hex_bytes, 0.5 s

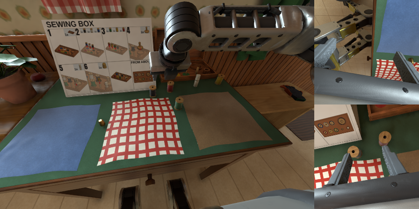R 25 213 356, -10 81 58, 99 0 17, 58. L -352 214 22, 37 93 -3, 10 0 100, 110. Base. Head -8 46. Camera 1108, 0 72 69, 100 0 0

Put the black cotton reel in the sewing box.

7836549C284A7D979A7F0800800800800800800000800800800800800
